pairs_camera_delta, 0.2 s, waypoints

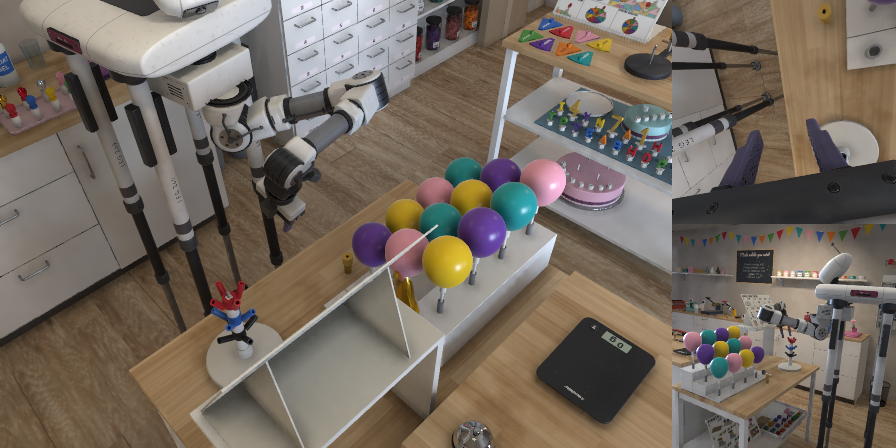R -135 -13 1342, -13 44 89, 71 66 -23, 50. Base. Camera 2004, -5 -71 -70

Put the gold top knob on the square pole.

position x=+32 y=-4 z=+43 rotation rx=-5.7 ry=-3.7 rz=-3.7 | base forward=+0 left=+0 turn_left=+0.0
